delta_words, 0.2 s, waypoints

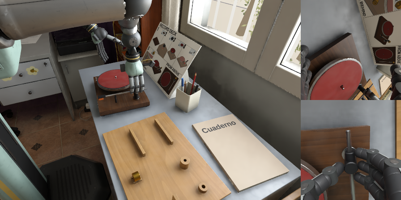R -73 497 705, 2 100 -5, 33 -6 -94, 20, tips 0 -20 145, 23 15 147, 0 18 147, -23 11 147. L -209 429 972, 61 79 -9, 78 -62 -11, 126, tips 0 75 145, 23 -74 147, 0 -74 147, -23 -74 147. Base. Camera 592, 0 63 78, 100 0 0

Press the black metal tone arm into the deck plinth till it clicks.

R down 1 open 14t500490500i500512499m500508499r500513499 L right 0 tipaway 0t500500500i500500500m500501500r500501500 B500500500
